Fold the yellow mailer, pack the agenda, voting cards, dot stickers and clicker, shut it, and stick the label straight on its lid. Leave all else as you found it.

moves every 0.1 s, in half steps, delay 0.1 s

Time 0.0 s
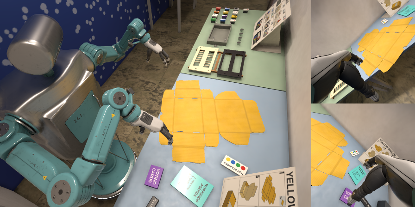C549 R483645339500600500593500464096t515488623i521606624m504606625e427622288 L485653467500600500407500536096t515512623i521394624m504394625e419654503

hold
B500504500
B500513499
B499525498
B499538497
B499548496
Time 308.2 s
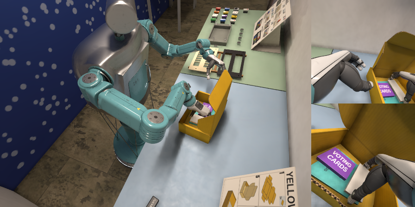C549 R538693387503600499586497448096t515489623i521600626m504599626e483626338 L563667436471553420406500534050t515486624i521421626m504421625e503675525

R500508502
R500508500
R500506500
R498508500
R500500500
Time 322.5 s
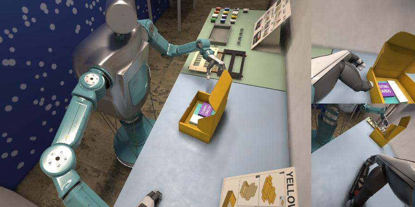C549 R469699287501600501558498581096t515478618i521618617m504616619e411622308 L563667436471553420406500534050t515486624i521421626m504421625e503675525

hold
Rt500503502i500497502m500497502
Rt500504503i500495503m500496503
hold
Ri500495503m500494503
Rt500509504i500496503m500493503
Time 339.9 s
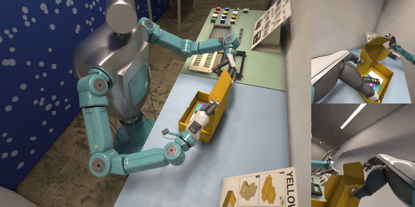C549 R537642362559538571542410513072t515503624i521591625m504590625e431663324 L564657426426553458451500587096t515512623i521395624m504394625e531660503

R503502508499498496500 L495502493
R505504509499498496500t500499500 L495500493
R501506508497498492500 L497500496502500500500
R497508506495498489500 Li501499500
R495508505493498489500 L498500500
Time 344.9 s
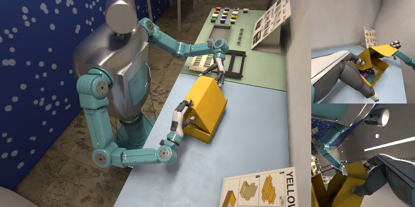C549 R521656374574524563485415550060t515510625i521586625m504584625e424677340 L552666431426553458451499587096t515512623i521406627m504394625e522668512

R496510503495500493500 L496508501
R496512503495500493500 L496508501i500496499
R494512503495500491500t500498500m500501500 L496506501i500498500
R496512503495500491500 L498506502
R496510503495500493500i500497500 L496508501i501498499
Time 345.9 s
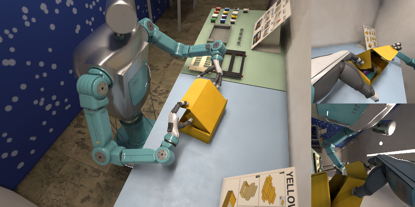C549 R518660376577518561473422557065t515507625i521587625m504585625e422680343 L550670433426553459451499587096t515512623i521402626m504394625e519669514

R495514505495500493500 L496508501i500499499
R495514505495500491500 L498508502i501497499
R496512503495500491500 L498508502
R498512504495500493500 L498508500i501499500
R498512504495500493500e498500500 L498506500
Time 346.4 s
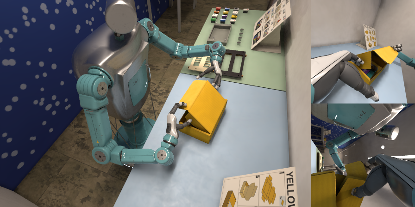C549 R516663377578515561468427560066t515506624i521587625m504585625e421681345 L549672433426553459451499587096t515512623i521402626m504394625e518670514

R498512504495500493500 L498508500
R498512504495500493500 L498508500i501500500
R498512504495500491500 L498508500i500501500
R500512502495500491500 L498508502
R500510502 L498506502
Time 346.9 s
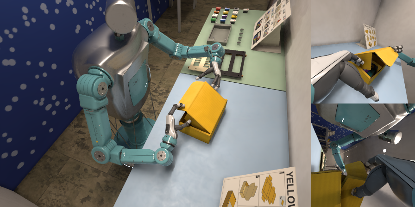C549 R515666378579512560463433564066t515506624i520587625m504585625e420681346 L549674433426553459451499587096t515512623i521403626m504394625e517671515

hold
Li500501500
hold
hold
L508494501i500501501
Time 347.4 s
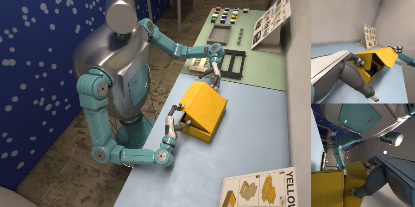C549 R515667378579512560462434564066t515506624i520587625m504585625e420681346 L548674434426553459451499587096t515512623i521404626m504394625e517671515

L518486504504498502500i500502501
L530476502509496507500
L543470497515494512500i501493499
L548468486518494516500i501489498
L547472478522492519500
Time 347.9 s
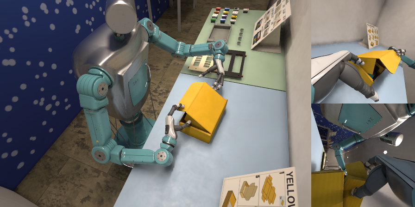C549 R515667378579512560462434564066t515505624i520587625m504585625e420681346 L556669434424552460448490585096t515512623i521401626m504394625e525665511

L542478467524490519500i500495499
L537484460524490519500
L530490451522490519500
L525498445522490519500
L522502440522490517500
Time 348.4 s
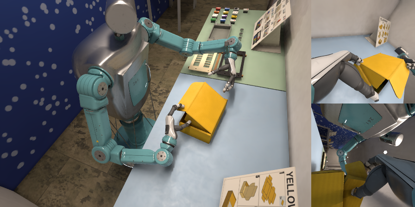C549 R515667378579512560462434564066t515505624i520587625m504585625e420681346 L564664425419546464446465577096t515512623i521395625m504394625e534656501

L518502438522490517500
L512504437520490517500
L502506436516490514500
L488508434513492510500
L478510433509492505500
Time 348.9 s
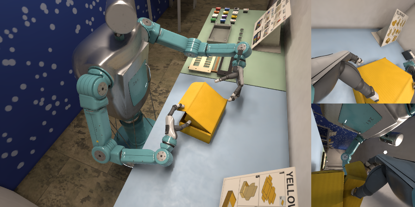C549 R515667378579512560462434564066t515505624i520587625m504585625e420681346 L568665409415539465448444564096t515512623i521396625m504394625e539648484

L472512432508492503500
L469510430508494503500
L465512429508494503500
L462512431506494501500
L460514434504496501500
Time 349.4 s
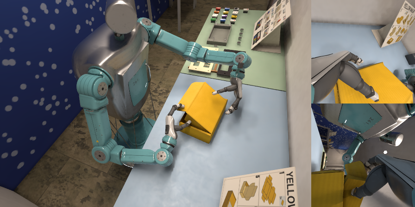C549 R515667378579512560462434564066t515505624i520587625m504585625e420681346 L560668390415538463447436556096t515512623i521396625m504394625e536647472

L459516438
L457520444
L454522452500498500500
L458522462
L467520472
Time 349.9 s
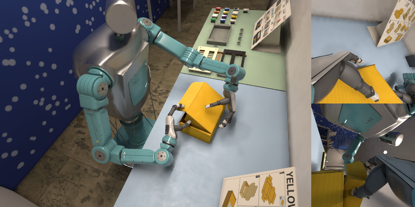C549 R515667378579512560462434564066t515505624i520587625m504585625e420681346 L548673374416539462446435553096t515512623i521396625m504394625e530651463

L482514486
L493504495
hold
hold
R502500498490500501500
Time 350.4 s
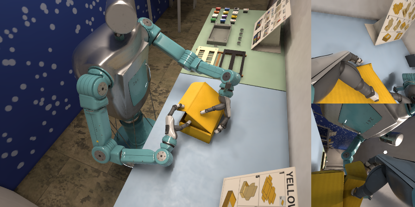C549 R515667378579512560462434564066t515505624i520587625m504585625e420681346 L544675371416539462446435553096t515512623i521396625m504394625e529653462

R502498496482502502500
R502496496478502501500
R500496498477502503500
R501496496477504503500
R499496494478504501500
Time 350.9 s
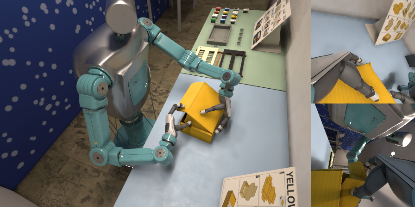C549 R515666378580524555465445575066t515505624i520587625m504585625e419678340 L544675371416539462446435553096t515512623i521396625m504394625e529653462

R501498494476504497500t500498500i501503500m500505500e495480473
R502498496477504493500i501503500
R504498497477502491500i501503501
R504498499477502489500
R504498499475504489500i501499501
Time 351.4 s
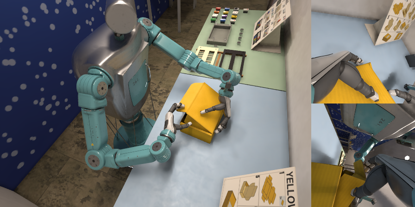C549 R516666376583531547465463586073t515504625i521593625m504590625e418674335 L544675371416539462446435553096t515512623i521396625m504393625e529653462

R504498497475504489500i501497500
R504498497475502489500i501495500
R506498497475500489500i501494500
R506498497475498487500i501493501
R506498497475498487500i500492501
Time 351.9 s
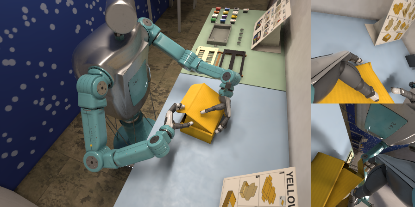C549 R517665375587531539463487592074t515503624i521594625m504590625e419671332 L544675371416539461446435553096t515512623i521396625m504392625e529653462

R506498497473498487500 Lm500502500
R506498497473498487500i500491501
R506498499475498487500i501491501 Lm500503501
R506498499476498485500i501491501 Lm500504501
R506498499476498485500i502491500 Lm499505501
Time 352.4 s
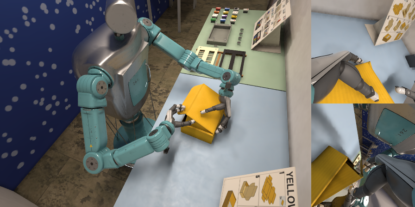C549 R518664375589529535461512591073t515503624i520592625m504590625e420668329 L544675371416539461445436553096t515512623i521396625m505391625e529652462

R508500499476498485500 Lm499506501
R508498497476498485500i502491500
R506498497478498485500 Lm499507501
R506498499480498485500
R506500499480500485500 L496502499m498508502
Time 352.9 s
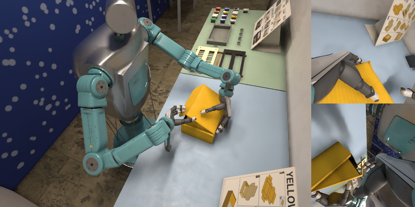C549 R518662375592523533461535585072t515503624i521591625m504590625e421667327 L545675371417539461445436553096t515512623i521396625m505391624e529652462

R506500497479500487500 Lm498509502
R506502497481498488500i502491501
R508502497481498488500 Lm498510502
R508500497481500488500
R507500495487500490500i502492501 Lm498511502
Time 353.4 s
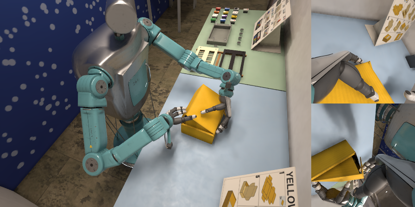C549 R519662376593519532463550578072t515503624i521590625m504590625e422666326 L545675371417539461445436554096t515512623i521396625m505391625e529653462

hold
Lm498511502
Ri502494501 Lm498512502
hold
Ri503495500
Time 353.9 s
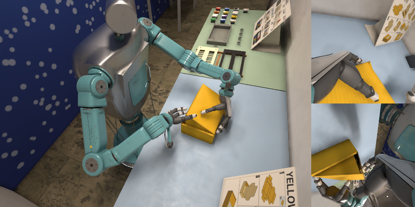C549 R519662375593517532464555575071t515503624i521588626m504590625e422665326 L545675371417539461445436554096t515512623i521396625m504392625e529653462

Lm499513502
Ri503496500
R506502497 L494502501500502500500
L492502501
R506502497i502496500 L492502501500502500500m498513502
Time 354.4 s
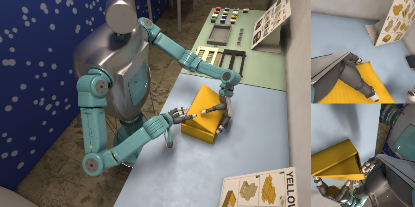C549 R520662375593517532464555575071t515503624i521589626m504590625e422665326 L545675371417540461444437554096t515512623i521396625m504392625e529653463

R509502495i502497500 L492502501500502500500
L492502501500500498500m498514502
R507502495 L492504503500500498500m499514502
R507502495i501496500 L492504503500502500500
L494504503500502502500
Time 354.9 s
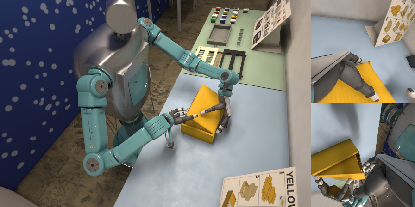C549 R520662375593517532464555575072t515503624i522590625m504590625e423665326 L544675371419542460442440555096t515512623i521396625m504393625e529654464

R506502497 L494502501
hold
Lm498514501
Ri502496501
R504504499 L492502501500502500500
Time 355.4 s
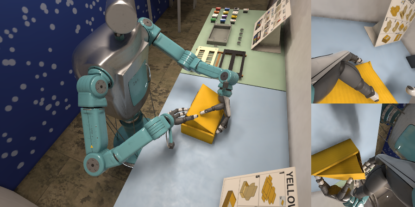C549 R521662375593517532464555575072t515503624i521590625m504590625e423665326 L544676371419542460442440555096t515512623i521396625m504393625e529655464

R504506499 L490504503499502496500
R502508500i502495501 L489504505499502496500
R502510500 L489504505497502496500m499513502
R502512500 L490504503497500496500e500508516
R502514500 L490504503497500494500m500513502
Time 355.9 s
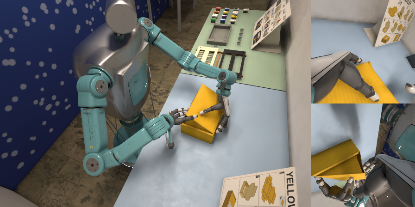C549 R520663375593517532464555575072t515503624i521590626m504590625e422666327 L544676371421545459439445557096t515512623i521396625m503394625e528657467

R502514500 L489506505497502494500
R502516500 L490506503497502494500
R502514498 L492506503497502496500
R502514498 L492504503499502496500
R502512498 L490504503499502496500t499501500m499512501
